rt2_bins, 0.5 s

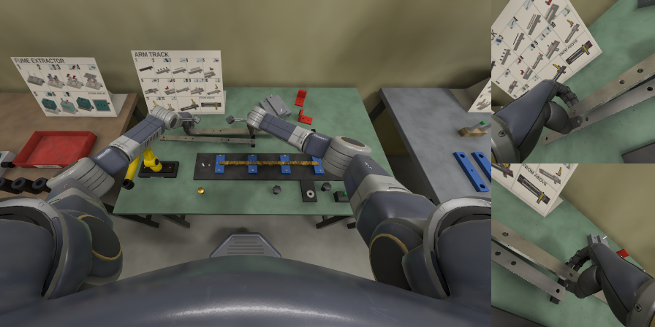R 639 -26 69, 0 0 -100, 100 -1 0, 23, tips 15 27 124, 24 65 126, 6 65 125, -10 43 56, -22 42 51. L 641 271 67, 0 0 -100, -100 0 0, 23, tips 15 -27 124, 24 -65 125, 6 -65 125, -10 -42 57, -22 -41 52. Base. Head 0 62. Camera 101 3 746, 46 0 -89, 0 -100 0

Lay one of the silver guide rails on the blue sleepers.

0 83 73 136 128 129 128 233 128 128 128 128 128 128 128 128 128 128 128 128 128 128 128 83 73 137 128 130 128 234 128 128 128 128 128 128 128 128 128 128 128 128 128 128 128 128 128 128 128 128
